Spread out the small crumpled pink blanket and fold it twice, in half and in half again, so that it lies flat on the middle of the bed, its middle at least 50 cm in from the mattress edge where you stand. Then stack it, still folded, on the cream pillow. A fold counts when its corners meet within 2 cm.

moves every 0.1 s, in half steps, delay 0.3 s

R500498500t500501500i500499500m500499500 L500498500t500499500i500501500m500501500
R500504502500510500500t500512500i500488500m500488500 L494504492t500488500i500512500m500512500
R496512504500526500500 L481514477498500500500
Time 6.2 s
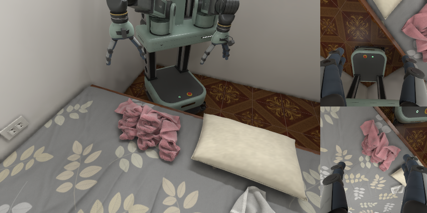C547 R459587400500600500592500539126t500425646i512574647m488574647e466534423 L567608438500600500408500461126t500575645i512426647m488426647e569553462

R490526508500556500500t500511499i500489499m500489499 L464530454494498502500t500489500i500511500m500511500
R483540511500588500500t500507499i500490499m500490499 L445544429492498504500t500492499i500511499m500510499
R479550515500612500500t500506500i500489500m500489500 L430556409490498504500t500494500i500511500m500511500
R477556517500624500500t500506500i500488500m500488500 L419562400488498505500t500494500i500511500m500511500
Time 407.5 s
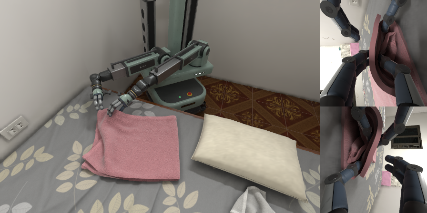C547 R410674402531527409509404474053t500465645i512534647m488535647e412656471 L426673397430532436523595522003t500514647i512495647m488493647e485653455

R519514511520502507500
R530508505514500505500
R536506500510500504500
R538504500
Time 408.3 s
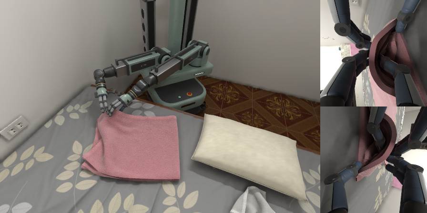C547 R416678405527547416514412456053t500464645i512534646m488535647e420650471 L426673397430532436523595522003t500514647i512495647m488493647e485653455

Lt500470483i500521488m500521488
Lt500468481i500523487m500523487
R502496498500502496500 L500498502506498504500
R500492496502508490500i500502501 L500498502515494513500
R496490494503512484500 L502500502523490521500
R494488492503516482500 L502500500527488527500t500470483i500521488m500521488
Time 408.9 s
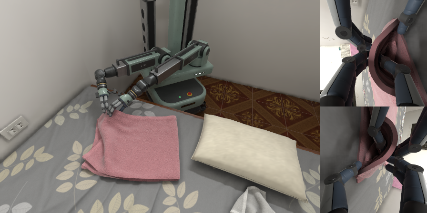C547 R417678405527547416514412455053t500464645i512534646m488535647e421650471 L426673397430532436523595522003t500514647i512495647m488493647e485653455

R494488490501514482500 L504500500529488529500t500469482i500522487m500522488
R493488486499510486500i500504501 L504498500529488529500t500468482i500523487m500523488
R493490482498506490500 L504498498525490523500
R493490482498504492500i500500499 L504498498t500473486i500519490m500519491
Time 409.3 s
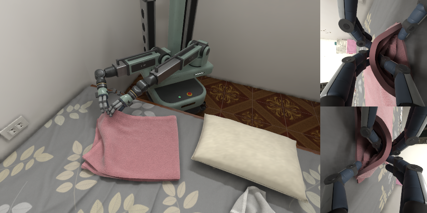C547 R417677404525546415503412453053t500464645i512533647m488535647e421650471 L426673397430532436510593535002t500513647i512495647m488493647e485654455

R493490482498504492500i500499499 L502498498506496506500t500479490i500514493m500514493
R493490482496504492500 Lt500482492i500512495m500511495
R493490482496504494500
R493488484494502496500 Lm500512495
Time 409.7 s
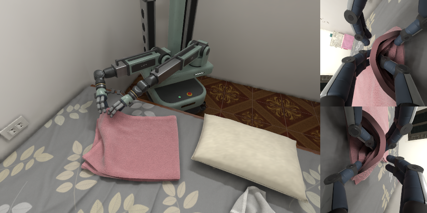C547 R415676401525543413495411454054t500464645i512536647m488535647e420650469 L427673397430532436497588547002t500513647i512495647m488493647e486654455

R493486484494500500500
R493484484492498502500
R495482486492496504500
R496480490492496506500
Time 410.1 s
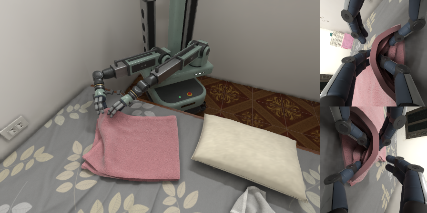C547 R414674398525540412492410457054t500464645i512535646m488535647e419650467 L427673397430532436496588547003t500514647i512494647m488493647e486654455

R496480494492496508500
R496478496490496510500
R498482498
hold
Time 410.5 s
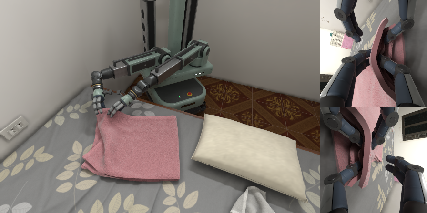C547 R413671396526537411496408461054t500464645i512535646m488535647e417649466 L427673397430532436496588547003t500514647i512494647m488493647e486654455

R500494500498500502500
hold
hold
hold
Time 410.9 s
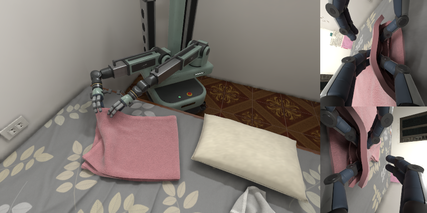C547 R412669396526535410499407464054t500464645i512535646m488535647e417649466 L427673397430532436496588547003t500514647i512494647m488493647e486654455

R502500500498498502500t500505500i500495500m500495500 L502498502494504494500
R502502502498498504500 L500498502485506487500
R502504502498498506500t500505500m500495500 L500498502481510481500
R502504502496498506500t500505500i500495500m500495500 L498498502479510479500
R502504502496498506500t500505500i500495500m500495500 L500498502479510479500
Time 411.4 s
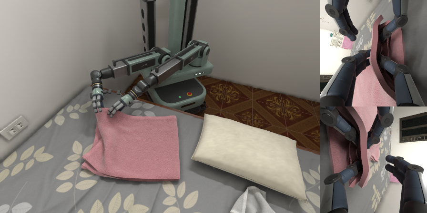C547 R412669396526534410500406465048t500467646i512532646m488532647e417649466 L427673397430532436500590544003t500514647i512494648m488493647e486654455

R502504502496498506500t500505500i500495500m500495500 L500500502477510481500
R502504502498498506500t500505500i500495500m500495500 L500500502477510481500
R502504502498498506500t500505500i500495500m500495500 L498500502479510481500
R500504502498496506500t500505500i500495500m500495500 L498498502479510479500
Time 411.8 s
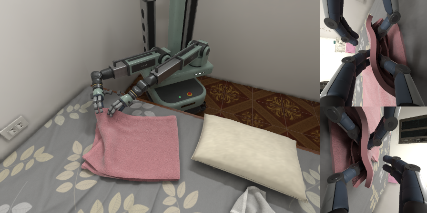C547 R413670396526533409504406467038t500472646i512527646m488527647e417650467 L426674397430532436513594532003t500513647i512494648m488493647e486654455

R500504502496498506500t500505500i500495500m500495500 L498498502479510481500
R500504502496498506500t500505500i500495500m500495500 L500498502485506487500
R502504504t500505500i500495500m500495500 L500500502492504492500
R502504504498498504500t500506500i500495500m500495500 Lt500479491i500515493m500514494
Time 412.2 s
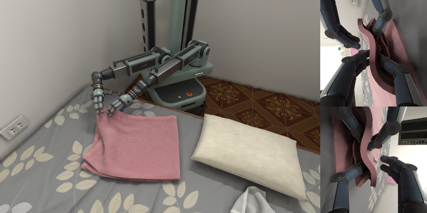C547 R412671397526533409508406468027t500477646i512522646m488521647e417651467 L426674397430532436526595519003t500513647i512494648m488493647e485654455

R500504502498498504500t500506500i500495500m500495500 L500498500t500477488i500517491m500516492
R500504502498498504500t500506500i500495500m500495500 Lt500474487i500519490m500518491
R500504502496498504500t500506500i500495500m500495500 Lt500472485i500521489m500520490
R502504502496498504500t500506500i500495500m500495500 Lt500470482i500523487m500522488
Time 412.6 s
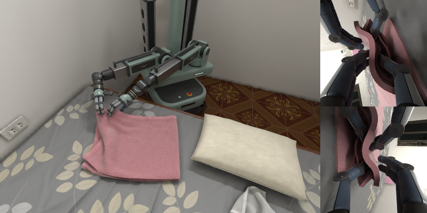C547 R413673397526532409511405469016t500483646i512516646m488516647e417653468 L426674397430532436530594515002t500513647i512494648m488493647e485654455

R500504502498498504500t500507499i500495500m500495500 Lt500469481i500524486m500523487
R500504502498498504500t500507499i500495500m500494500
R500504502498498504500t500503499i500494500m500494500 L502498500t500469482i500524487
R502502502i500493499m500493499 Lm500523488
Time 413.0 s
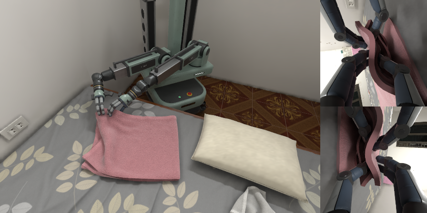C547 R413674398526531409513405471008t500487647i512512647m488512647e417654468 L426674397430532436530594515002t500512646i512494647m488493647e485654455

Ri500492499m500492499
Ri500492498m500492498
Ri500492499m500492499
Rt500507497i500495498m500495498
